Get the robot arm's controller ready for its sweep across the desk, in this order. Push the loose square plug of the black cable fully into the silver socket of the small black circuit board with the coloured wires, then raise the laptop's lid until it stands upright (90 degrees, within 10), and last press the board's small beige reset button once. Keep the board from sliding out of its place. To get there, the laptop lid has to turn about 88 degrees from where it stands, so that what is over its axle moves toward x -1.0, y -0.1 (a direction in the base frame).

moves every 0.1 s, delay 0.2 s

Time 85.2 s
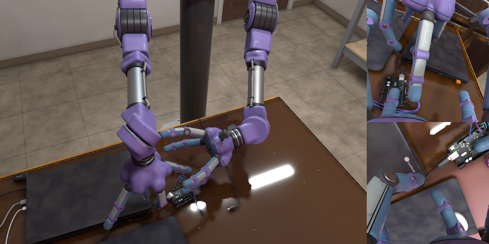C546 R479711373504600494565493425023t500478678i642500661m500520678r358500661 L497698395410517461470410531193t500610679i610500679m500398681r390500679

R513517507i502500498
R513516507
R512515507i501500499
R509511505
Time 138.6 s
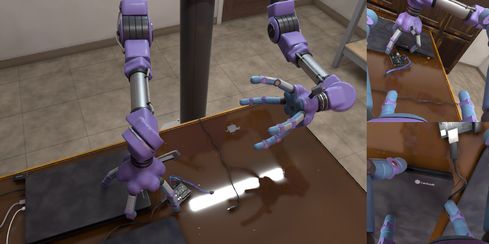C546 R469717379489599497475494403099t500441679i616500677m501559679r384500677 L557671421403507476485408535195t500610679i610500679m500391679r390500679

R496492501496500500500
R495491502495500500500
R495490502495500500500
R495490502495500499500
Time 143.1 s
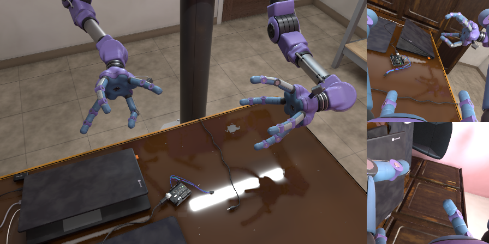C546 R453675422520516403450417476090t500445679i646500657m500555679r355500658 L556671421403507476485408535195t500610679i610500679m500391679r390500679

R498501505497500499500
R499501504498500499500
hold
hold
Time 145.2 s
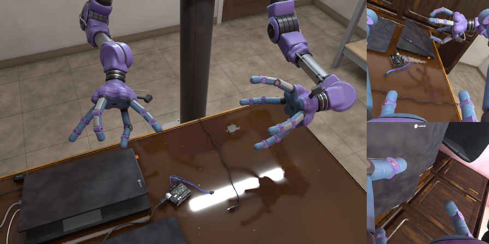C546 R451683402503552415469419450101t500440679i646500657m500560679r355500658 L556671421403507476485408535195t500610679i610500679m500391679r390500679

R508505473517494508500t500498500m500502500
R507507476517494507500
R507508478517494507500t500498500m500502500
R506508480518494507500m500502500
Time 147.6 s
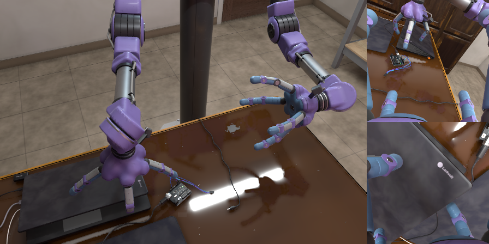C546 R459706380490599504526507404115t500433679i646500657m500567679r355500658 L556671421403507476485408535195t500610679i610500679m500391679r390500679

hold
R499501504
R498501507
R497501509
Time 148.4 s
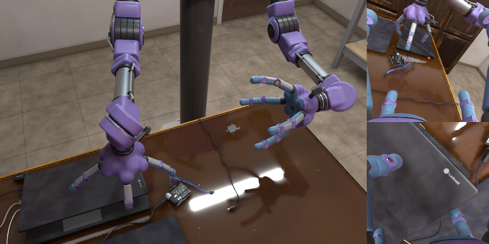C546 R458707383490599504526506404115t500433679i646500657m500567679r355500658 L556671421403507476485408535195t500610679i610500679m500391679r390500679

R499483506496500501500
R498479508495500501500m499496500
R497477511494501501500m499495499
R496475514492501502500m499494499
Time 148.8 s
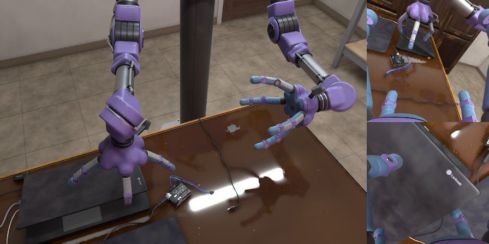C546 R457702386488599501526504404119t500433679i646500657m500572679r355500658 L556671421403507476485408535195t500610679i610500679m500391679r390500679

R495474516492500502500m499493499
R494475518493500502500m499493499
R493477519493501501500m500492499
R494481519493501501500
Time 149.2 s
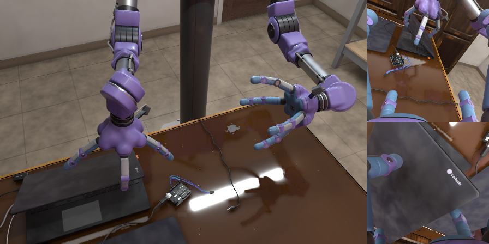C546 R455691392486598489526493404118t500433679i646500657m499571679r355500658 L556671421403507477485408535195t500610679i610500679m500391679r390500679

R495485517494501501500m500492499
R496489512496501501500
R497493508m501491499
R499497504
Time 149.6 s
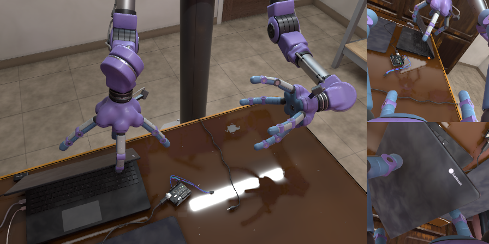C546 R453684398484597480525484404118t500433679i646500657m499570679r355500658 L556671421403507477485408535195t500610679i610500679m500391679r390500679

R500499502500500500500m500491500
hold
Rm500490500
R500500501m501490499
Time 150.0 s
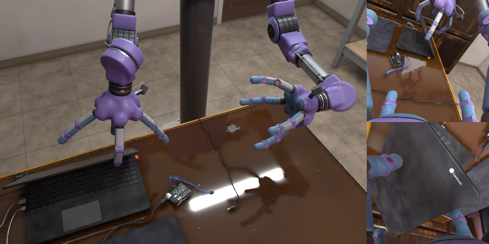C546 R452682400483596478524483405117t500433679i646500657m500569679r355500658 L556671421403507476485408535195t500610679i610500679m500391679r390500679

R498496506498500501500
R496492513496500501500m501490499
R494488520494500501500
R492487524493501502500
R491487528493501502500
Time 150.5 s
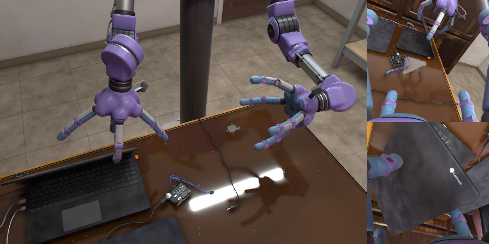C546 R452680402482595476525480405116t500433679i646500657m500568679r355500658 L556671421403507476485408535195t500610679i610500679m500391679r390500679

R491488530493502502500m501491499
R490490531492502501500
R490492530492502501500
R490495529493501502500m501493499
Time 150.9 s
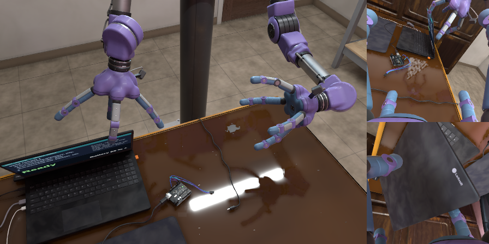C546 R448674413479592466523470407114t500433679i646500657m500567679r355500658 L556671421403507477485408535195t500610679i610500679m500391679r390500679

R491497528494501502500m501494499
R492498526494501501500m500495499
R493499523495502501500
R494501518496501501500m500496499
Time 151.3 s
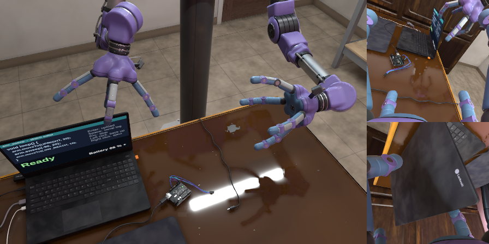C546 R444671425476586456522460411113t500433679i646500657m500565679r355500658 L557671421403507476485408535195t500610679i610500679m500391679r390500679

R495501514497501500500m500497499
R497501510498500500500
R499501507499500500500m500497500
R499500504m500497500
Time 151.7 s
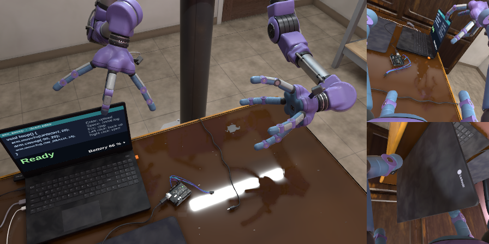C546 R441671433474583450521455413113t500433679i646500657m500566679r355500658 L556671421403507476485408535195t500610679i610500679m500391679r390500679

Rm501497500
hold
hold
R503499498 L507499502
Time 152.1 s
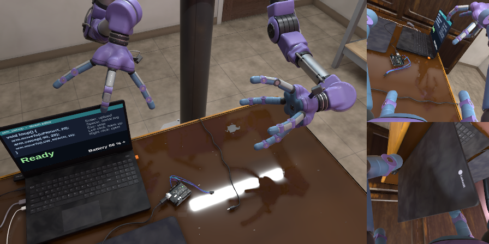C546 R440671435474582450521454414115t500433679i646500657m500567679r355500658 L556671421403507476485408535195t500610679i610500679m500391679r390500679

R506498496m500497500 L514498505
R511495498500497500500 L521497508
R517493499501492501500m500502500 L525496509
R528490498503488501500m500503500 L527496510
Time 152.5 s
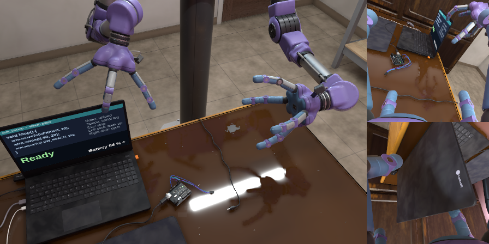C546 R441671434474583450521454414113t500433679i646500657m500565679r355500658 L559670422403507476485408535195t500610679i610500679m500391679r390500679

R538488494504485501500 L528497510
R542489492505484501500 L527497510
R542493490505485501500 L527496510
R542499488506485500500 L527496510
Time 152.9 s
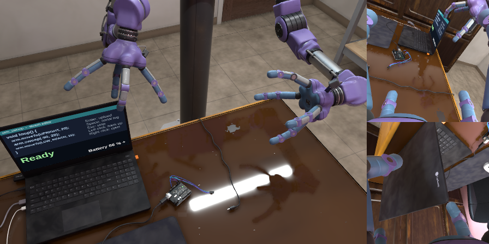C546 R455666432484585449538458417115t500433679i646500657m500567679r355500658 L572668427403507476485408535195t500610679i610500679m500391679r390500679

R541504485507485500500 L527496510
R539509481508486501500 L527497509
R538512477508486501500 L527496509
R536514474508486501500 L523497508
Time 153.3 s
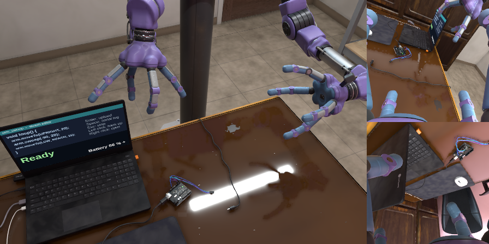C546 R473667427494589456556466424115t500433679i646500657m500567679r355500658 L583667431403507476485408535195t500610679i610500679m500391679r390500679

R535515472508486502500 L516497506
R535516471508486502500 L509499503
R535517471507485502500
R534517471507485502500
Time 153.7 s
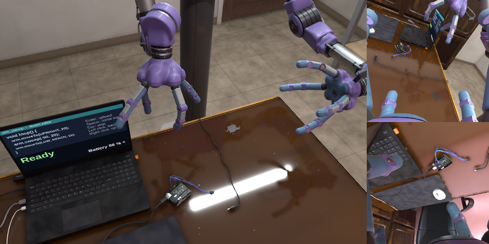C546 R489673416499594467572478434115t500433679i646500657m500567679r355500658 L592666434403507476485408535195t500610679i610500679m500391679r390500679

R534517471507486502500
R533516472507486502500
R533516474507486502500
R533515475507486501500
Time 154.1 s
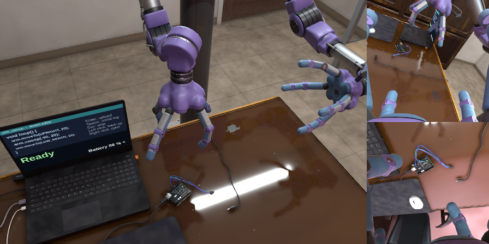C546 R502680406501597478584487448115t500433679i646500657m500567679r355500658 L592666435403507476485408535195t500610679i610500679m500391679r390500679

R533515477507486501500
R526511483505489501500
R518508489503492500500
R508504494501496499500
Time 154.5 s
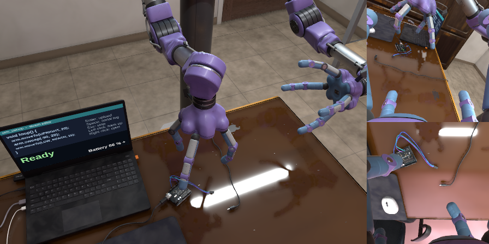C546 R519687395502600492595496468115t500433679i646500657m500567679r355500658 L592666434403507476485408535195t500610679i610500679m500391679r390500679

R501502497
hold
hold
hold
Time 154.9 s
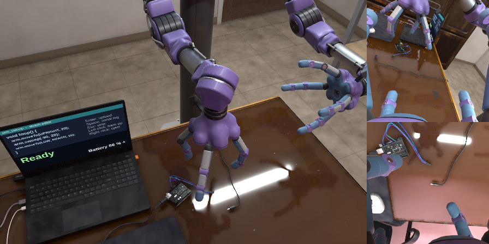C546 R522688393502600494596496473115t500433679i646500657m500567679r355500658 L592666435403507476485408535195t500610679i610500679m500391679r390500679

hold
R500500499
R500501499
hold
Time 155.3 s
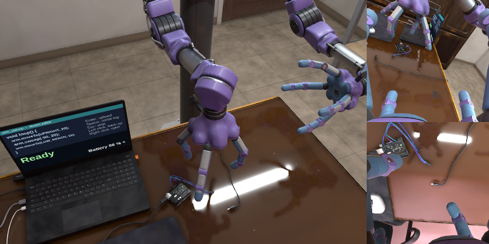C546 R522689393502600494596496473115t500433679i646500657m500567679r355500658 L592666435403507476485408535195t500610679i610500679m500391679r390500679

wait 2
Rt500505502i495500505m499499501r504500504
Rt500527505i475501519m499491506r525501518
Rt500554502i429504533m499478510r571502533
Rt500574488i403505528m499469509r596503528
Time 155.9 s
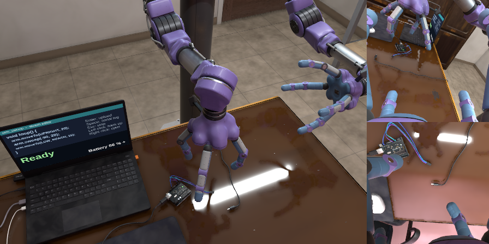C546 R522689393502600494596496473105t500441682i640500663m500566681r361500663 L592666435403507476485408535195t500610679i610500679m500391679r390500679

Rt500566478i414504514m500475505r587503514
Ri447502501m500485501
hold
Rt500503498i490500497m500496499r509500498
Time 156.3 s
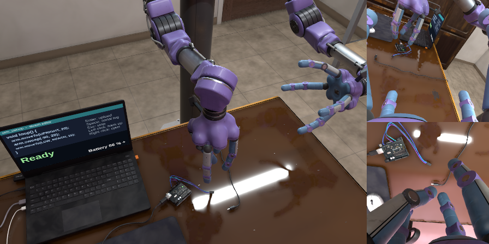C546 R522689393502600494596496473004t500517669i548505692m499540690r453503692 L592666435403507476485408535195t500610679i610500679m500391679r390500679

Rt500494505i490498490m500485489r512499490
Rt500491506i494496470m500492470r506497470
Rt500477515i499496452m501497452r497497451
Rt500479513i510497455m501506452r489498458
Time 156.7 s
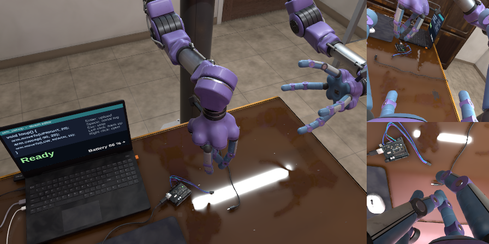C546 R522689393502600494596496473000t500523665i523503678m499529681r478502678 L592666435403507476485408535195t500610679i610500679m500391679r390500679

Rt500479514i513498473m501499467r489499476
Rt500493503m500504487r494499493
Ri505500497m500503496r496500496
Rr498500496
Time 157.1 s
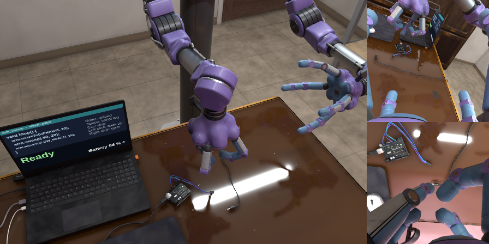C546 R522689393503600494596496473011t500502678i531500634m500532636r469500637 L592666435403507476485408535195t500610679i610500679m500391679r390500679

R500504500m500501498
R501511500
R502521501
R503531502
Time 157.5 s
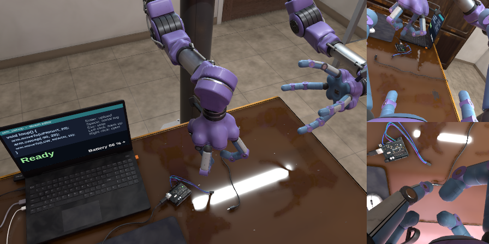C546 R522690393503600494596496473015t500500679i534500632m500534632r466500633 L592666435403507476485408535195t500610679i610500679m500391679r390500679

R504539502
R505544502
R504541502
R503534502
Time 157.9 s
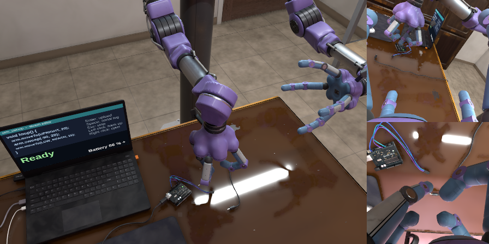C546 R524704393502600494596496473015t500500679i535500632m500534632r466500632 L592666435403507476485408535195t500610679i610500679m500391679r390500679

R502526501
R501520500
R500516499
R500513497
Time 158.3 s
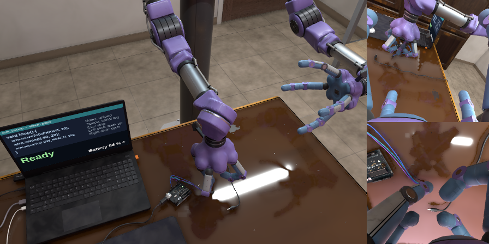C546 R525718394502600494596496473015t500500679i535500632m500534632r466500632 L592666435403507476485408535195t500610679i610500679m500391679r390500679

R500510493
R500504489499499500500
R499500487499498500500
R498500487498496500500
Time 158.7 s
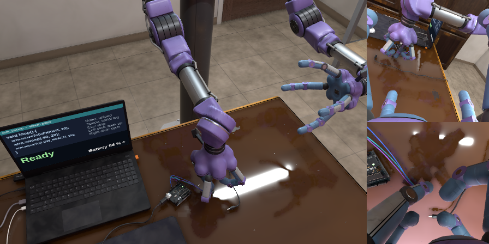C546 R525723392502600494596496473014t500500678i535500632m500534632r466500632 L592666435403507476485408535195t500610679i610500679m500391679r390500679

R497500486497495499500
R496500487496496499500
R495500487496498499500
R496500487496500499500
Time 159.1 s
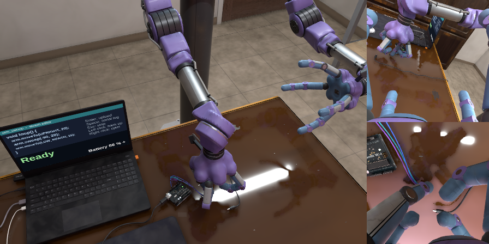C546 R524722386503600491598495479014t500500678i535500632m500534632r466500632 L592666435403507476485408535195t500610679i610500679m500391679r390500679

R495500487496500498500
R494500488495500498500
R493501488495500498500
R493501488496500499500
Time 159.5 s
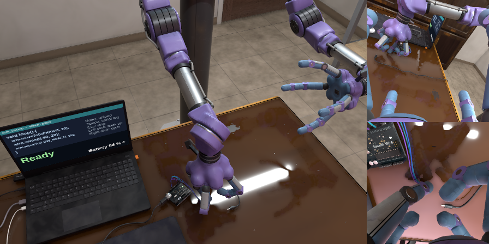C546 R522722381505599486598492480014t500500678i535500632m500534632r466500632 L592666435403507476485408535195t500610679i610500679m500391679r390500679

R492500488496500499500
R493500490496500499500t500499501
R495498494
R499493497
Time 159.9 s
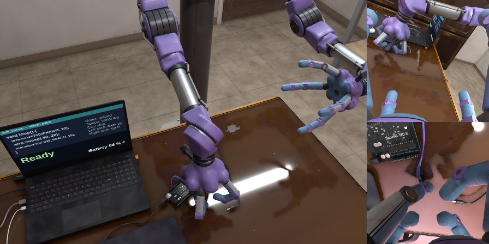C546 R518722375507598479597488481014t500500678i535500632m500534632r466500632 L592666435403507476485408535195t500610679i610500679m500391679r390500679

R501487500
R502480501501500500500
R498475500502500501500
R492470500504500502500
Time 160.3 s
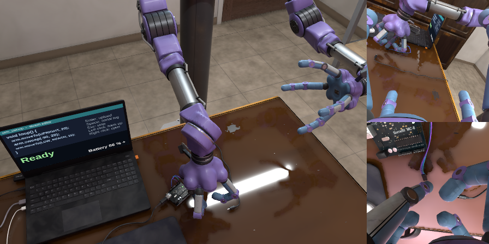C546 R518718375508597478597488481015t500500679i535500632m500534632r466500632 L592666435403507476485408535195t500610679i610500679m500391679r390500679

R483474503506500502500
R473484506507500502500
R466494510508500503500
R463498511508500503500
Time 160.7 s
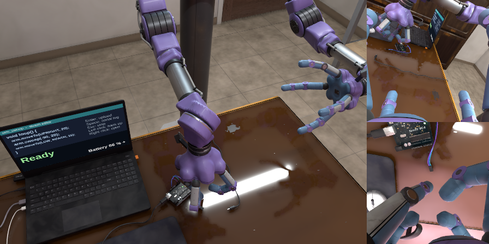C546 R513707375505599484598492480015t500500679i535500632m500534632r466500632 L592666435403507476485408535195t500610679i610500679m500391679r390500679

R463499511508500503500
R462499511508501502500
R468502511507501502500
R478508510
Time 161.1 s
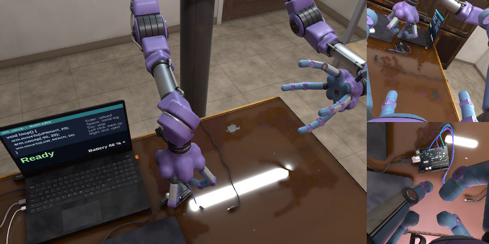C546 R496706381501600496598498479015t500500679i535500632m500534632r466500632 L592666435403507476485408535195t500610679i610500679m500391679r390500679

R488512510502500501500
R494512509
R497509506
R499505503
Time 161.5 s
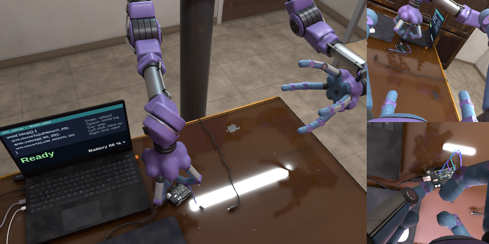C546 R489710385500600499598500479015t500500679i535500632m500534632r466500632 L592666435403507476485408535195t500610679i610500679m500391679r390500679

hold
R500500500
hold
R500502500
R499507500
R499511501
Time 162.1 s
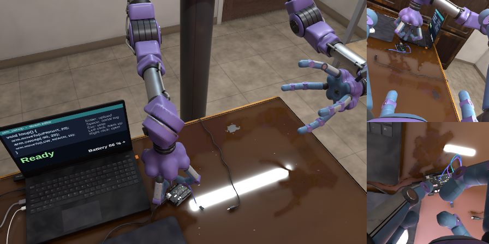C546 R489711386500600499598500479015t500500679i535500632m500534632r466500632 L592666435403507476485408535195t500610679i610500679m500391679r390500679

R499512501
R499512501
R499512501
R499509500500500500500
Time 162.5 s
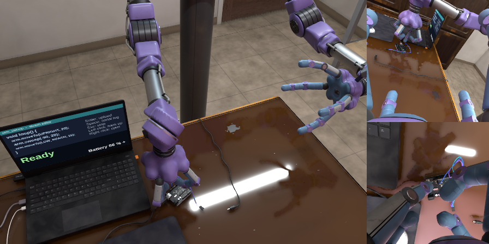C546 R489715386500600500598500479015t500500679i535500632m500534632r466500632 L592666435403507476485408535195t500610679i610500679m500391679r390500679

R500504500
hold
hold
hold
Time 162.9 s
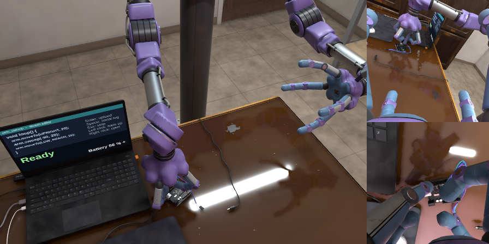C546 R489719386500600500598500479015t500500679i535500632m500534632r466500632 L592666435403507476485408535195t500610679i610500679m500391679r390500679

hold
hold
R501499500
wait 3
R500502500
R500503500
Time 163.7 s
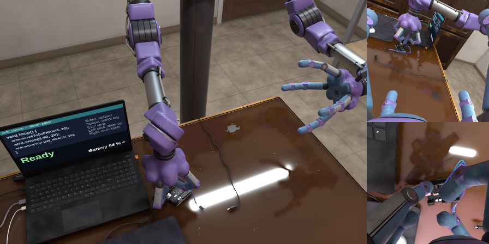C546 R489719386500600500598500479015t500500679i535500632m500534632r466500632 L592666435403507476485408535195t500610679i610500679m500391679r390500679

R499503500
R499503499
R500503500
R500503500
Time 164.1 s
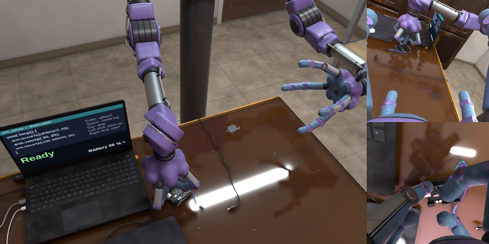C546 R489720386500600500598500479015t500500679i535500632m500534632r466500632 L592666435403507476485408535195t500610679i610500679m500391679r390500679

R500503500
R500503500
hold
hold
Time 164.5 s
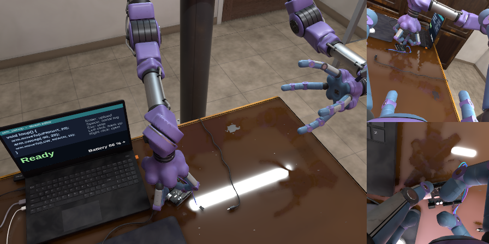C546 R489721386500600500598500479014t500500679i535500632m500534632r466500632 L592666435403507476485408535195t500610679i610500679m500391679r390500679

hold
hold
R499495500
R499490500
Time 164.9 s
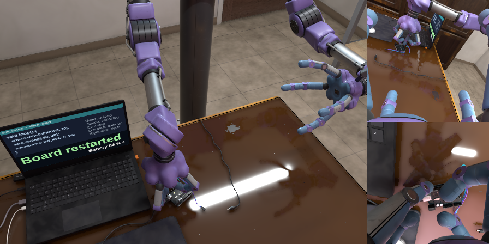C546 R489721386500600500598500479015t500500679i535500632m500534632r466500632 L592666435403507476485408535195t500610679i610500679m500391679r390500679

R498486501
R498483501
R498477501
R498470502
